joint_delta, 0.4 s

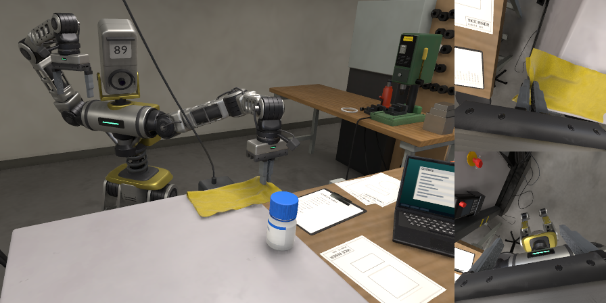R joints 156 8 -102 76 -26 105 -111, 279 6 229, 0 0 -100, 0 -100 0, 110. L joints 7 114 -9 61 -69 100 19, 290 657 39, 0 0 -100, 76 -65 0, 6. Torso joints 442. Camera 1149 833 473, -88 -30 -37, -33 94 2

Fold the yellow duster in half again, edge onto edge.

L422546565504533510530501
